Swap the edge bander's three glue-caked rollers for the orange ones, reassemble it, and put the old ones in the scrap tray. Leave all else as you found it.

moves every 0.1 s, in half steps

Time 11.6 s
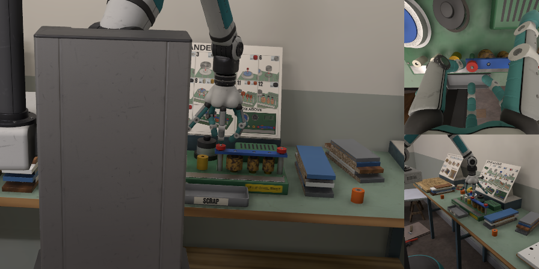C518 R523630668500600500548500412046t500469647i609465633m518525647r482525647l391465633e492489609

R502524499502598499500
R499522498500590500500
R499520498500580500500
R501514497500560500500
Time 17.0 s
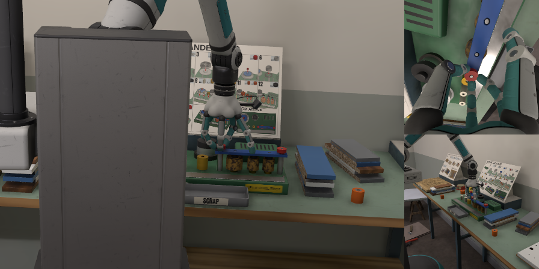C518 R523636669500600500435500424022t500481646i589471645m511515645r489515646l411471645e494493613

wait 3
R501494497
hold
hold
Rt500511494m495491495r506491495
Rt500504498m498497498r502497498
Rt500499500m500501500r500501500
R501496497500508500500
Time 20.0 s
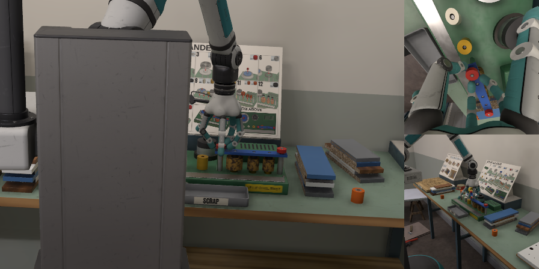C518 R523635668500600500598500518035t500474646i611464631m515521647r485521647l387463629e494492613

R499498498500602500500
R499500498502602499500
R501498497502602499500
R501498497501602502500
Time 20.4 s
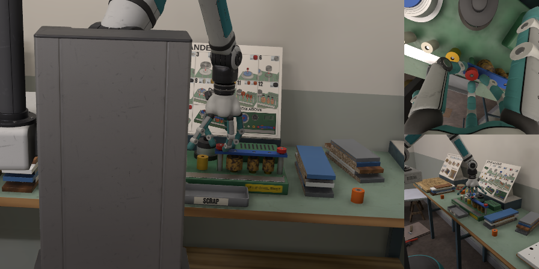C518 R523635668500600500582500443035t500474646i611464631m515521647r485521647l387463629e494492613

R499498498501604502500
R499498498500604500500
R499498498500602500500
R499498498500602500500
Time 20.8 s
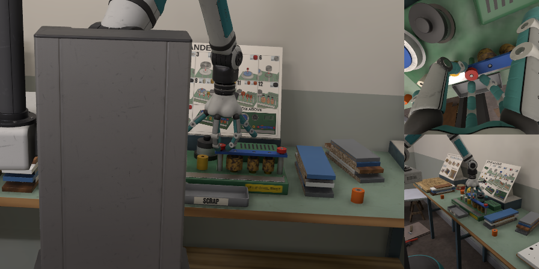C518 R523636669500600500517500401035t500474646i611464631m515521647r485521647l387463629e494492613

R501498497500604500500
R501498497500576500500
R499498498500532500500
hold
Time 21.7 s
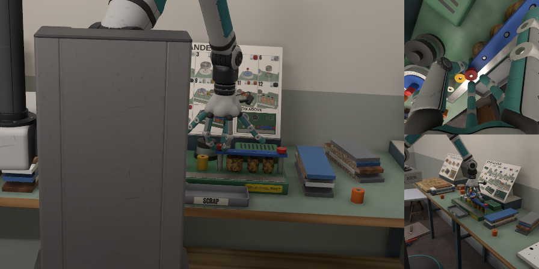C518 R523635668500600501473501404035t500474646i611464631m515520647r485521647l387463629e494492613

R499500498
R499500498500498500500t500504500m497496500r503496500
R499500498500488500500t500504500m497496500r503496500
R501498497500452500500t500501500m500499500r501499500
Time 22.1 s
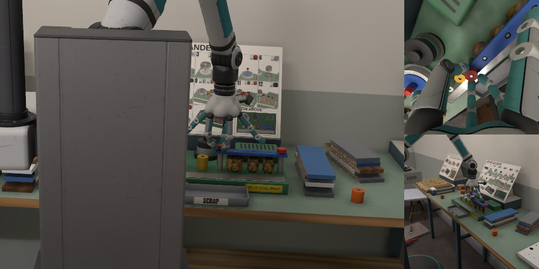C518 R523636668500600500477500403025t500479647i611464631m512516647r488517647l387463629e494492613

R501498497500414500500t500506497i500500499m497495497r503495497l502501502
R499498498500398500500t500512493i497501502m494491494r507492494l505502505
R499498498499396498500t500516491i494502505m492488492r509489492l506502505
R498498497499398498500i494502505l506502505
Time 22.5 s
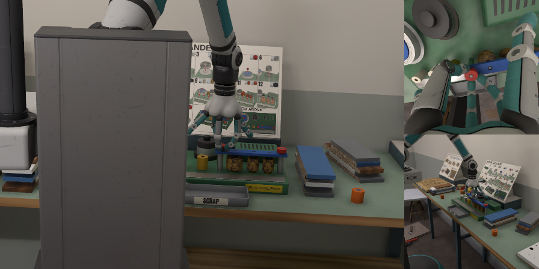C518 R523636669500600500547500412022t500480646i606466635m511515646r489515646l391465633e494493613

R498496497500398500500i496501503l506502505
R499496496500396500500i498501502l506502505
R499496496500396500500m492488493l506502504
R498496497500396500500i499500500r506489494l506502504
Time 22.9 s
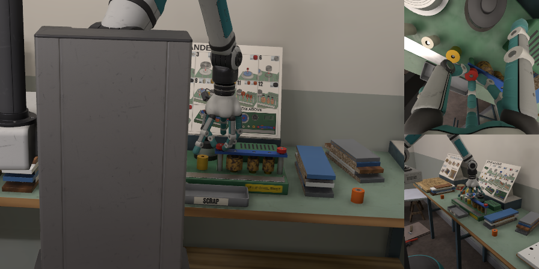C518 R523636669501600500596500471022t500480646i600467640m511515646r490515646l398467638e494492613

R498496497500396500500l505501503
R499496496500398500500i498500501l507502504
R499496496500398500500i495502503
R499496496499396498500
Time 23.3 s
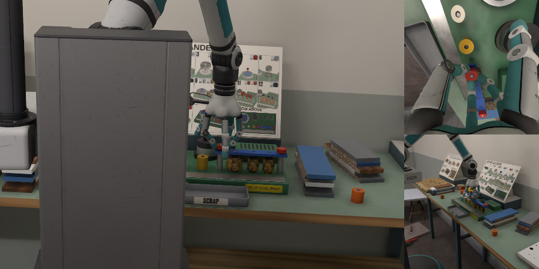C518 R523636669500600501588499548022t500481646i598468641m511515646r490515646l405469643e494492612

R499496496499396498500l504501502
R499496496498396501500i497501502m492487492
R499496496498398501500
R499498496499398498500r507488493l503501501
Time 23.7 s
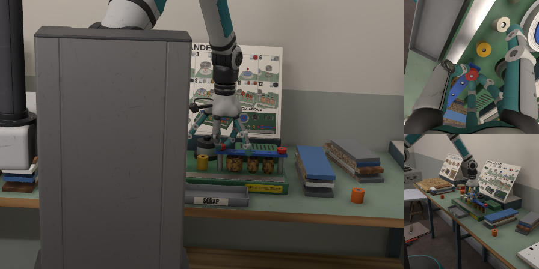C518 R523636669500600500527500596022t500481645i594470644m511516646r489516646l409470644e494492613

R499496496499396498500
R499496496500396500500
R499498496500396500500
R499496496500396500500t500513493i501500499
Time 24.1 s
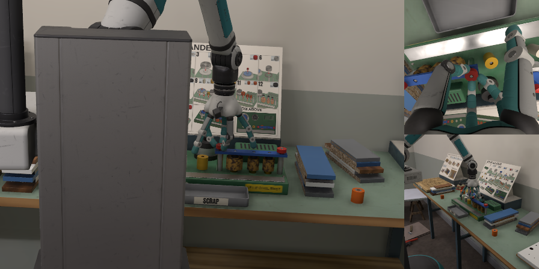C518 R523636669500600501450500586022t500481645i593470644m511516646r489516646l411471645e494492613

R499496496499398498500
R502496496499398498500
R502496496500396500500i498500501
R501496497500396500500
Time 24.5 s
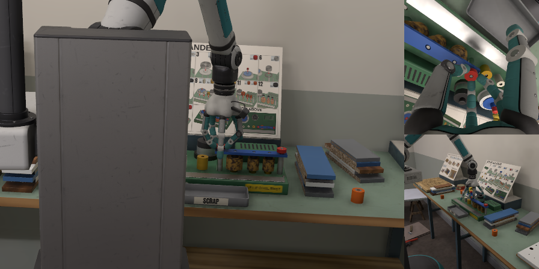C518 R523636668500600500403500524022t500481646i594470643m510515646r488515646l411471645e494492613

R501496497499396498500
R501496497499396498500
R501496497500398500500
R501496497500398500500
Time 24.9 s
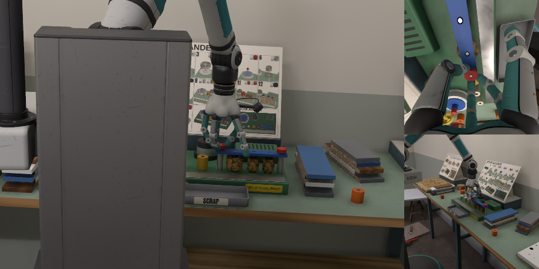C518 R523636668500600500415500448022t500480646i591470645m510515646r488515646l411471645e494492613

R501498497500428500500
R501498497500470500500t500514492m494488493r509490493
hold
hold
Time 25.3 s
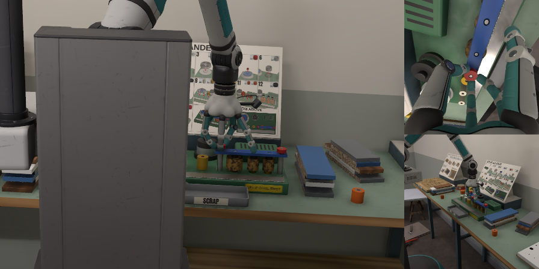C518 R523636668500600500436500423022t500480646i591470645m510515646r488515646l411471645e494492613

Rt500509495m496492495r506493495
R499496498500502500500t500502499m499498499r501498499
Rt500499500m500501500r499500500
R501498497502508499500m500501500r499501500
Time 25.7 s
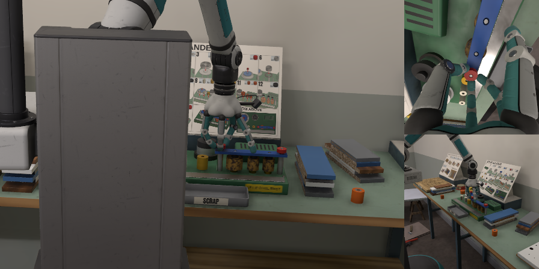C518 R523635668500600500436500424024t500479646i591470645m511516646r488516646l411471645e494492613

R501498497502546499500m500501500
R499498498500584500500t500499500m501501500r499501500
R500498500501600502500t500496500m502503500r498503500
R499498498501602502500m502503500r497503500
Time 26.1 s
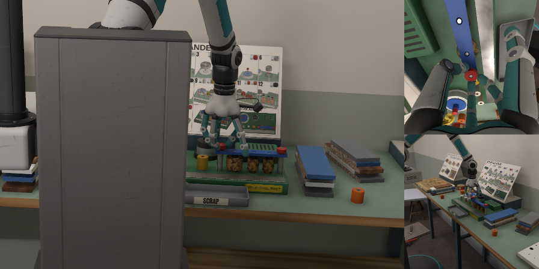C518 R523635668500600500406500467028t500477646i591470645m512517646r487518647l411471645e494492613

R501498497500604500500r498502500
R499498498500604500500i509497495m502502500r499502500l490497495
R499498498500604500500i513496492m502502500l487496492
R499498498500602500500l487496492
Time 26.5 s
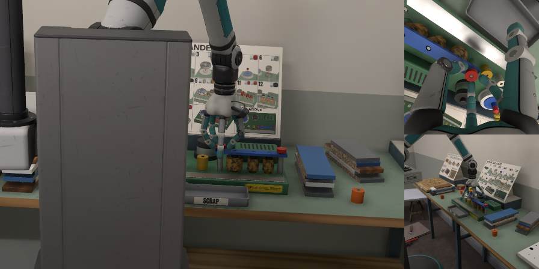C518 R523635668500600500411500545034t500475646i598468641m514520646r485520647l404469642e494492612

R499498498500602500500i508498494l487496491
R499498498500604500500i508498494
R501498497501604502500i508498493m501500500l492497494
R501498497501602502500i507498494l494498495
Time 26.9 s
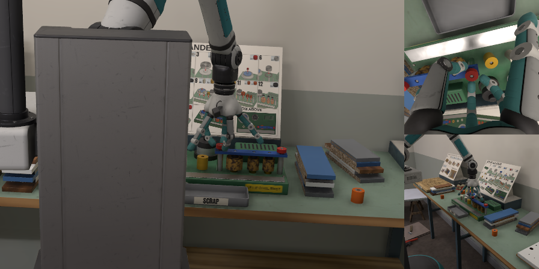C518 R523635668500600500469500595035t500475646i608465633m515521646r485521647l392465633e494492613

R501498497500602500500
R499498498500604500500
R499500498500604500500
R499500498500602500500i500500499
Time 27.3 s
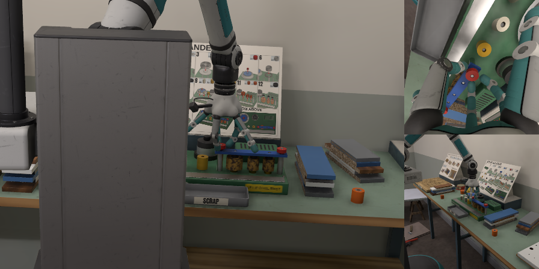C518 R523635668500600500547500588035t500474646i613464630m515521646r485521647l388464630e494492613

R499498498502602499500
R499498498502604499500
R501498497501604502500
R501498497501602502500i500500501
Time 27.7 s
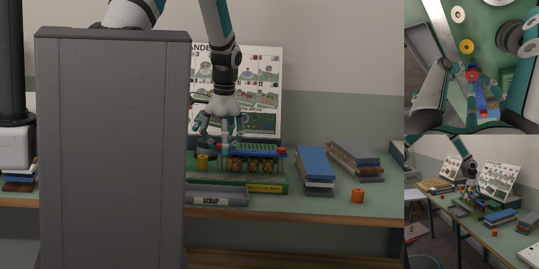C518 R523635668501600500593499538035t500474646i612464629m515521646r485521647l388464630e494492613

R501498497500602500500i501500500
R499498498500604500500
R499498498500604500500
R499498498500604500500
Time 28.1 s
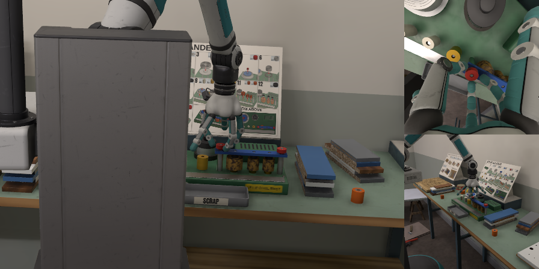C518 R523635668500600500587500451035t500474646i612464630m515521646r485521647l388464630e494492613

R499498498502602499500i501499498
R499498498502602499500
R499498498500604500500
R501498497501604502500i504499496
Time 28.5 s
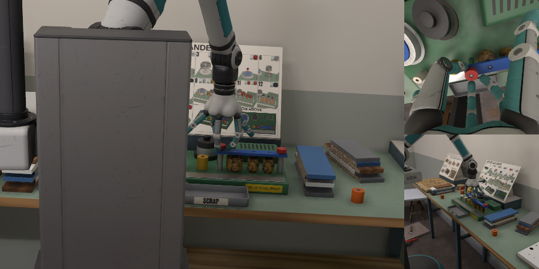C518 R523635668500600500526500404035t500474646i610464632m515521646r485521647l388464630e494492613

R501498497500602500500i504499496
R499498498500574500500
R499498498502532499500
hold
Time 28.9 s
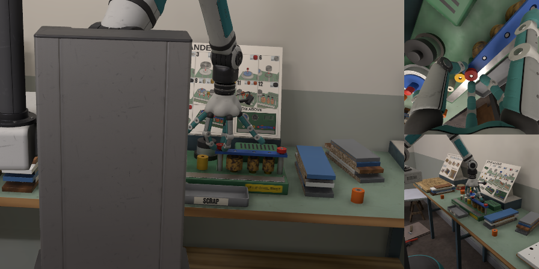C518 R523635668500600500474500403035t500474646i610464632m515521646r485521647l388464630e494492613

R499498498500500500500
R499498498
hold
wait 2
R501500497
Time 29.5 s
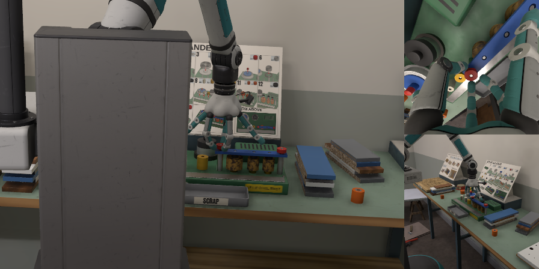C518 R523635668500600500473500404035t500474646i610464632m515521646r485521647l388464630e494492612

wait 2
R499498498i503499497
Rt500503500m498497500r502497500
Rt500504500m497496500r503496500
R499498498t500504500
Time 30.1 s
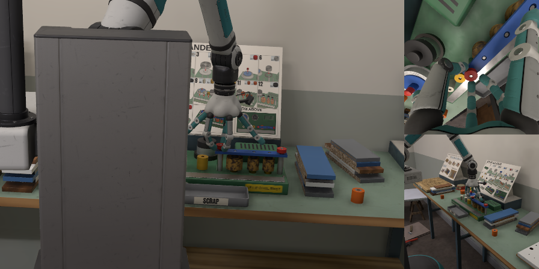C518 R523636668500600500473500404031t500477646i610464632m514519647r486519647l388464630e494492613

R499498498500492500500t500504500m497496500r503496500
R499498498500454500500t500504500m497496500r503497500
R499498498500416500500t500503498i502499498m498498498r502497498
R499498498500400500500t500509495i499500500m496494496r505493495l505501504
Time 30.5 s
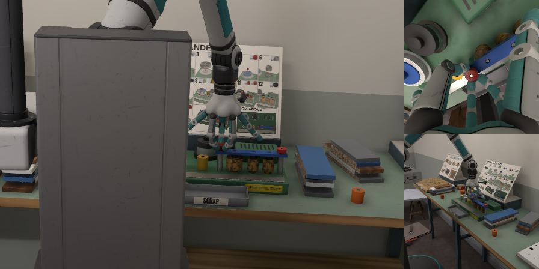C518 R523635668500600500507500400024t500479647i610464632m511516647r488516647l388464630e494492613

R499498498500398500500t500514491i496501503m493489492r508489492l506502505
R499498498500396500500t500514492i494502505l506502505
R499498496500396500500t500514492i495502504l506502505
R499496496500396500500i497501502l506502505
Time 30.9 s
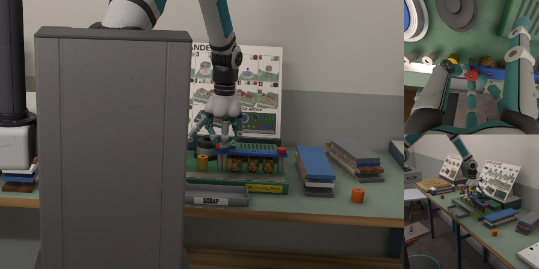C518 R523636669500600500576500435022t500481645i602467638m511515645r489515646l394465635e494493613

R498496497500396500500l506502504
R498496497500398500500t500514493l506502504
R498496497500398500500i502499499m493489494l506502504
R498496497500396500500l507502504
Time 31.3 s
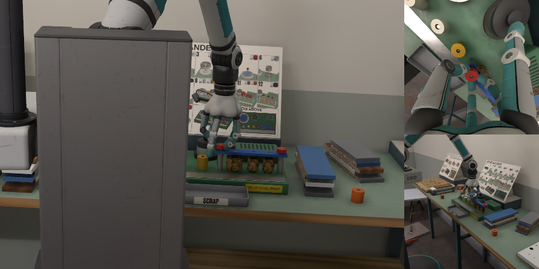C518 R523636669500600500600500508022t500481645i597468642m511516646r490515646l401468640e494492613

R499496496500396500500l507502504
R501496497500396500500
R499496498499396498500m492488493r506488494l505502502
R498498497499398498500
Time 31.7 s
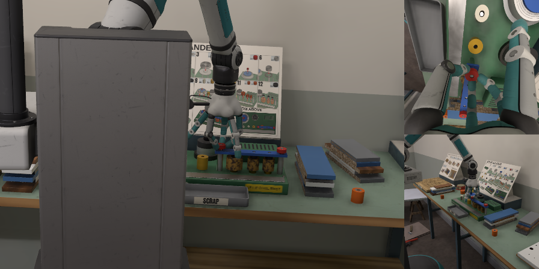C518 R523636669500600500563500578022t500481646i600467640m512516646r490516646l408470644e494492613

R499498496500398500500i499500501l503501501
R499496496500396500500
R499496496500396500500
R499498496500396500500
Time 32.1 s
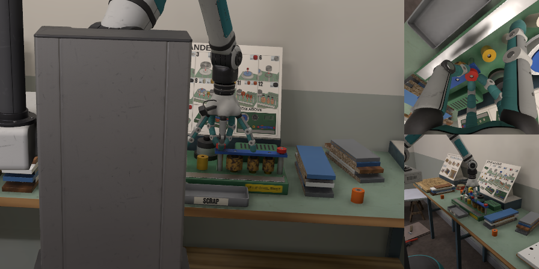C518 R523635669500600500489500599022t500481645i598468641m511516646r488516646l411471645e494492612

R501498497500396500500i501500499r508488492
R501496497499398498500
R501496497499398498500
R501498497500396500500
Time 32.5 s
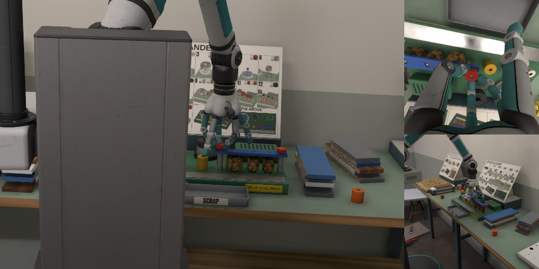C518 R523635669500600500421500562022t500481646i595469643m511516646r488515646l411471645e494492613

R501498497500396500500
R501496497500396500500
R501496497500396500500
R501498497500398500500m494488493r509489492
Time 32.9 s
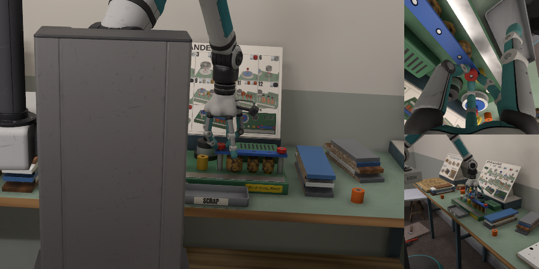C518 R523635668500600500400500497022t500481646i595469643m510516646r488515646l411471645e494492613

R501498497502398499500
R499496498502396499500
R501496497500424500500
R501498497500468500500
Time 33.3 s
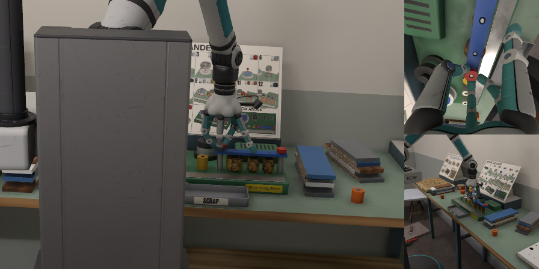C518 R523635668500600500433500425022t500481646i595469643m511515646r489515646l411471645e494492613

hold
R499496498500500500500
hold
Rt500513493m494490494r508490494
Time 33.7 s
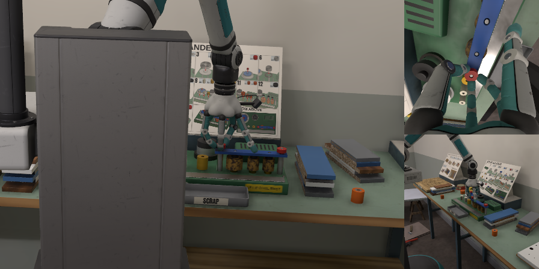C518 R523635669500600500436500423023t500480646i595469643m511516646r489516646l411471645e494492613

Rt500506497i502499499m497495497r504495497
Rt500499500i501500500m499500500r499500500
Rm500501500
R501498497500502500500r499500500
R501498497500528500500t500500499m501500500r500501500
R499498498500570500500t500499500i503499498m502501500r499502500l497499499
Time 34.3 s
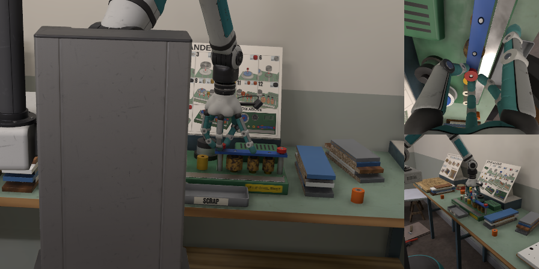C518 R523635668500600500424500435026t500479646i594470644m512517646r488517647l411471645e494492613

R499498498500596500500t500496500i504498497m503503500r498504500l496499498
R499498498500604500500t500495500r497503499l496499498
R501498497500604500500t500497500i507498496l494498497
R501498497500602500500i508498494m501502500r499501500l489496493
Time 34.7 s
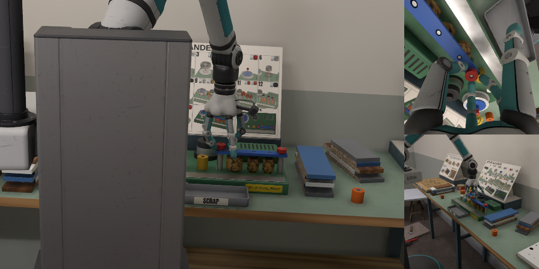C518 R523635668500600500400500499034t500474646i595469643m514519646r485520646l406470643e494492612

R499498498500602500500i513496491l485495490
R499498498500604500500i508497494l486496490
R499498498500604500500i510497492
R499500498500604500500i507498494l494498495
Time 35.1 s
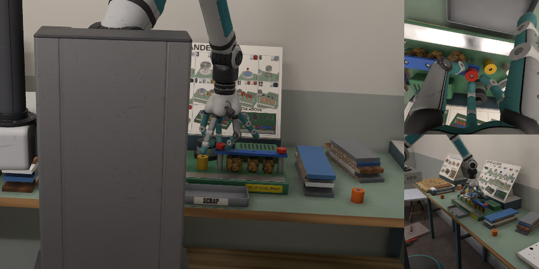C518 R523635668500600500436500577035t500474646i608465634m515520646r485521646l390465632e494492612

R499500498500604500500i506498495
R499498498500602500500
R501498497500602500500
R501498497500604500500
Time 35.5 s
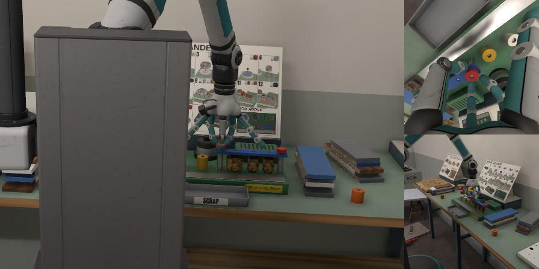C518 R523635668500600500511500599035t500474646i611464630m515521646r485521646l387463629e494492613

R499498498500604500500
R499498498502602499500i502500498
R499498498502602499500
R501498497501604502500
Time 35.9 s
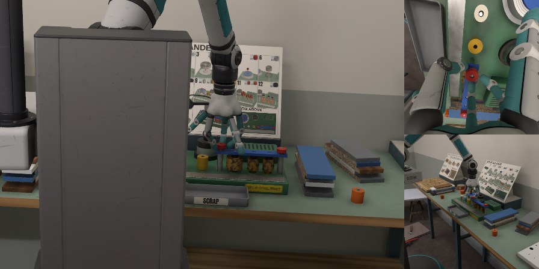C518 R523635669500600500578500562035t500474646i611464631m515521646r485521646l387463629e494492613

R501498497501604502500i503499497
R501498497500602500500
R499498498500602500500
R499498498500604500500
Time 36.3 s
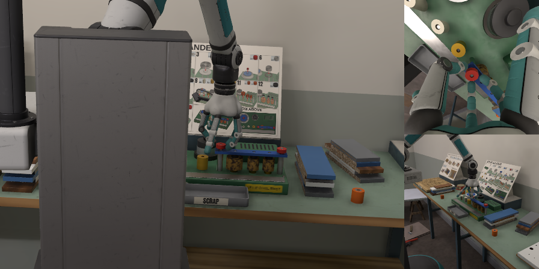C518 R523635668500600500599500487035t500474646i612464630m515521646r485521646l387463629e494492613

R499498498502604499500i502499498
R499498498502602499500
R498498497500602500500
R501498497500604500500i500500499
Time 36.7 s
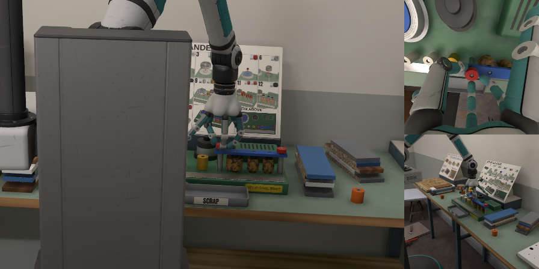C518 R523635668500600500560500420035t500474646i613463629m515521646r485521646l387463629e494492613

R501498497500604500500i499500500
R499498498500602500500
R499498498502602499500i501500500
R499498498502590499500
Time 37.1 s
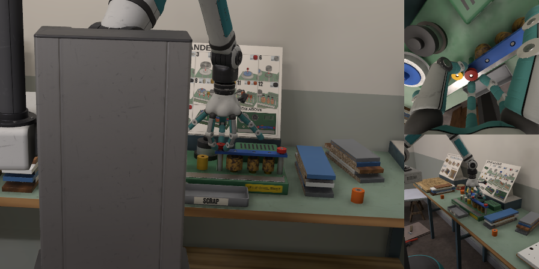C518 R523635668500600500495500400035t500474646i613463629m515521646r485521646l387463629e494492613

R499498498500550500500
R499498498500514500500
hold
R501498497500500500500
Rt500501500m499499500r501499500
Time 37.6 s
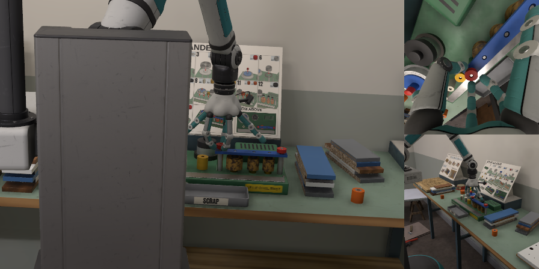C518 R523635668500600500473500404035t500474646i613463629m515521646r485521646l387463629e494492613

Rt500504500m498497500r503497500
hold
R499500498500498500500t500504500m498497500r502497500
R499500498500484500500t500504500m498497500r502496500
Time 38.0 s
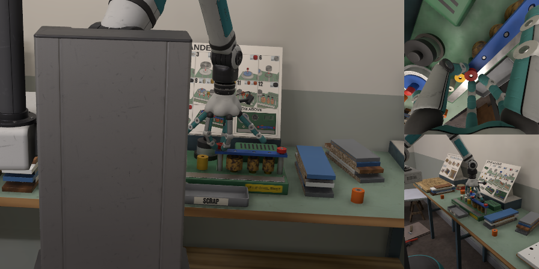C518 R523635668500600500473500404028t500478646i613463629m513518646r487518646l387463629e494492613

R499498498500446500500t500504500m498497500r502496500
R501498497500412500500t500501500m500499500r500499500
R499498496500400500500t500507496i497501502m497495497r504496497l502501502
R498498497500398500500t500513492i494502505m494491494r508492493l505502504
